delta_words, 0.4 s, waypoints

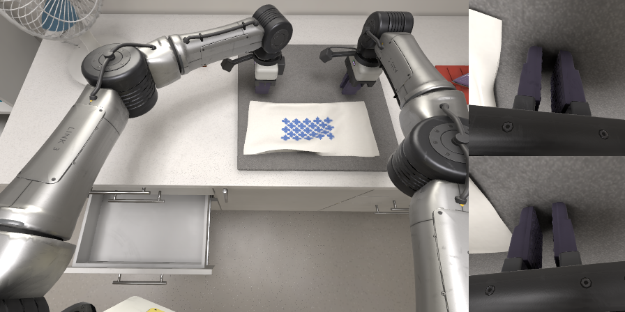R 331 528 419, 0 100 -8, 1 8 100, 14. L 80 528 421, 0 100 -9, 1 9 100, 13. Base. Camera 1462, 0 93 36, 100 0 0

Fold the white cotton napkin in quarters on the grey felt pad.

R left 1 up 39 near 9 tipaway 0 open 14 L right 1 up 36 away 1 tipaway 0 open 39 B500500500
